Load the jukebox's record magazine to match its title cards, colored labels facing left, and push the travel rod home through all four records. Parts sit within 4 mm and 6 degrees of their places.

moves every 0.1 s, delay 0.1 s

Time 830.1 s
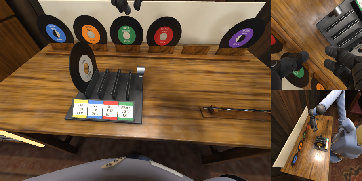C550 R500520357500600500433500426032t500472677i515526678m485526678e590428285 E508550

R529500523500483499500t500499500i500501500m500501500
R529500523500483500500
R529500524501483500500i500501500m500501500
R530500524501483499500
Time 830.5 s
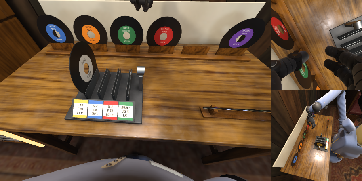C550 R512520367499600499454499411033t500471677i515527678m485527678e593428284 E508550

R530500525501483499500e506505507
R529500526501483499500e510509513
R531502527501484499500t500499500i500501500m500501500
R529502526501485499500
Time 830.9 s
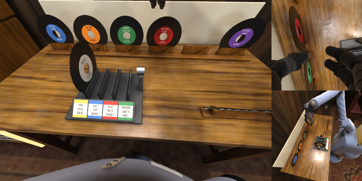C550 R524521377499600500474500403034t500471677i515527678m485527678e595430286 E508550

R526503525500486499500
R520508521500489499500e504508513
R513515515501493499500e513514519
R508515509
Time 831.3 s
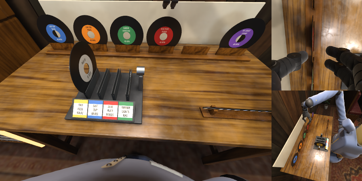C550 R534524387500600499492499400035t500470677i515528678m485528678e595432289 E508550

R505510504501499500500
R500503501
hold
R498499499500500499500
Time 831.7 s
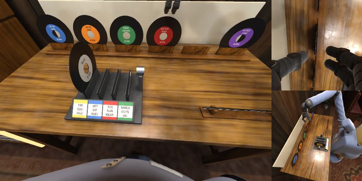C550 R536528389500600500494500400035t500470677i515528678m485528678e599435293 E508550

R499499499
hold
Rt500501500i500499500m500499500
R499501499
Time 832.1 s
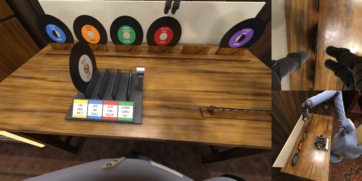C550 R536528389500600500494500400035t500470677i515528678m485528678e598435293 E508550

R499503499
R499507500t500504499i500496499m500496499
R499510499t500503500i500496500m500496500
R498514499500499500500t500503499i500498499m500498499
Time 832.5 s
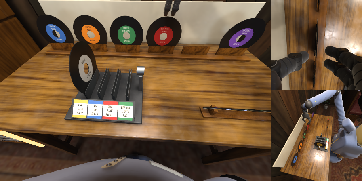C550 R536531389500600500494500400029t500474676i515525678m485525678e600436294 E508550

R498516499t500506499i500495499m500495499
R498515500t500501500i500499500m500499500
R499512500t500503500i500497500m500497500
R499509499t500500501i500499501m500499501
